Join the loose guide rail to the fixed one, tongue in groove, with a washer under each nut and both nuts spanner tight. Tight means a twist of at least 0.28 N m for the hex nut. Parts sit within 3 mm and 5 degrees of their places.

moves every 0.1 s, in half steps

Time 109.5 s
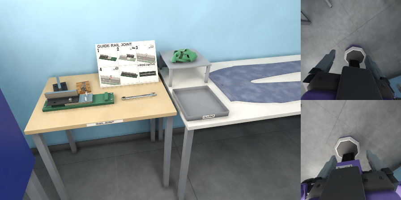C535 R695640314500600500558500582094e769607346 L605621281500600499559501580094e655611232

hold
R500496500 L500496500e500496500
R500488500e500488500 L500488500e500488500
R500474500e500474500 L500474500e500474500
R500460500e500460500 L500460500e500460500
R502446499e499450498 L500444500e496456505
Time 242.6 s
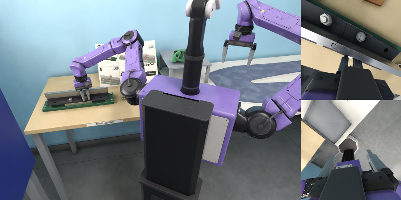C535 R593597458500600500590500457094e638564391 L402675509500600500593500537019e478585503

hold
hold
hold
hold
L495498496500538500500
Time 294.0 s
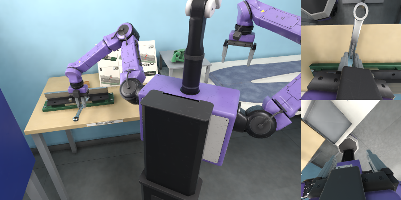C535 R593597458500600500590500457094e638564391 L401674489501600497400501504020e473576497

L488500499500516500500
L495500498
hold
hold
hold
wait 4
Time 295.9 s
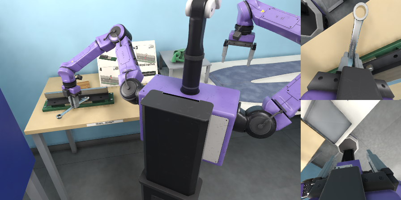C535 R593597458500600500590500457094e638564391 L391674492499600497414501551020e464577496

hold
hold
hold
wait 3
L488500508500514500500
L480500514500528500500
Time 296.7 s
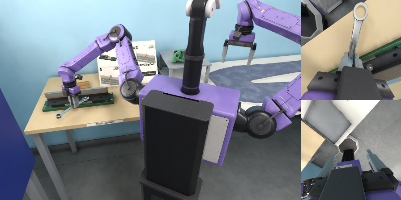C535 R593597458500600500590500457094e638564391 L391674492498600497415500553020e464577496

L473500518500538500500
L475500517501536502500
L483498511501524502500
L492498506
hold
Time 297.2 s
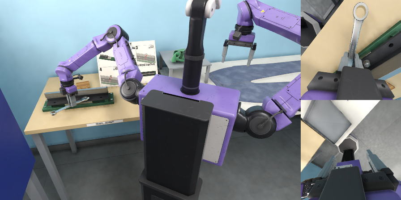C535 R593597458500600500590500457094e638564391 L386674495498600497429501570020e460577495

hold
hold
L496498505500508500500
L491496509500516500500
L487496514500522500500
L488496513500522500500
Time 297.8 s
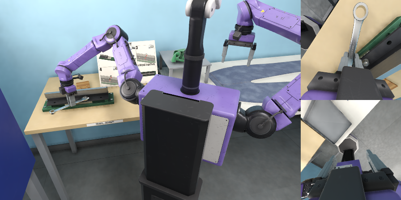C535 R593597458500600500590500457094e638564391 L385674496498600497435501576020e459577495

L491498509503516501500
Le499504503
hold
L500498500500500500500
hold
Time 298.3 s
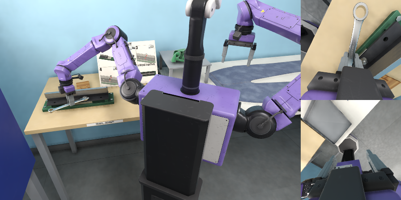C535 R593597458500600500590500457094e638564391 L384674497497600498440500580020e458578495

hold
L495496496
L490496489497500499500
L484496481
L484500477498498501500
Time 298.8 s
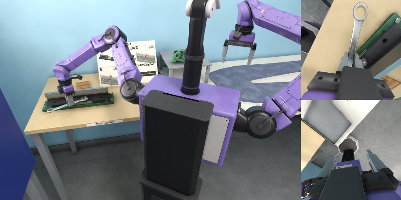C535 R593597458500600500590500457094e638564391 L383674496498600497441501581020e457578495

L488502477501494502500
L495500478501490502500
L510500475500478500500
L524500472500466500500
L538500469502450499500
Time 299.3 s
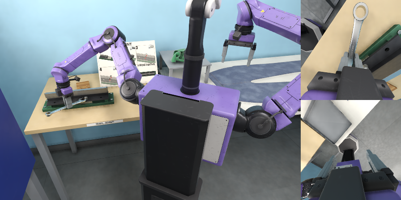C535 R593597458500600500590500457094e638564391 L382674491498600497434501575020e457578494

L551500467502438499500
L560500467500430500500
L565498469500428500500e552492509
L569498476500428500500
L570498483499430498500
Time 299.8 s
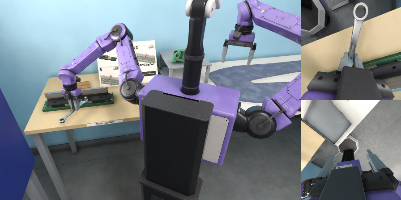C535 R593597458500600500590500457094e638564391 L393675485499600497407500536020e466575496

L567498491499434498500
L560496499499440498500
L547496505500450500500
L534498510500464500500
L518500509500478500500
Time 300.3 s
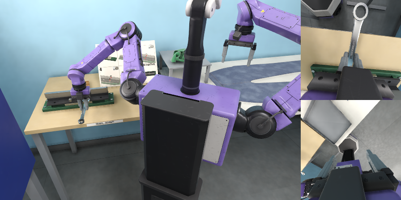C535 R593597458500600500590500457094e638564391 L407674484501600497401500489020e477574496

L506500508
hold
hold
hold
L501498502
L502498504e504504503
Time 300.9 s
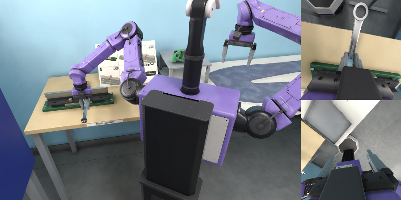C535 R593597458500600500590500457094e638564391 L407674485501600497401500485020e477574496

L501496506e504504503
L498496510502500499500e502504504
L496498511e499502503
L495498512e496502502
L495498512500502500500
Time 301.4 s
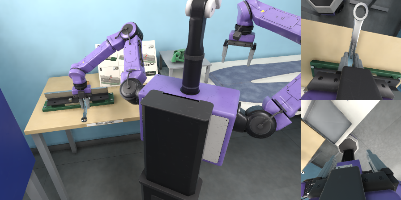C535 R593597458500600500590500457094e638564391 L407674488501600497401501485020e478575497

L494496514
L493498513500504500500
L494498510500504500500
L494500505500506500500
L495500503500506500500
